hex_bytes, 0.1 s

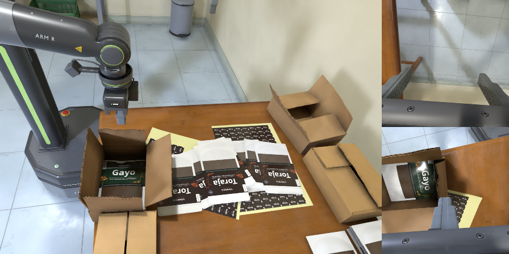R -120 474 433, 0 100 1, -9 -1 100, 0. L 106 352 918, 0 100 0, -20 0 98, 110. Camera 648, 9 74 66, 99 -12 0

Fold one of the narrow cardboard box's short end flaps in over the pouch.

7FC7D28B0800800800FFF8018077FF800800800000
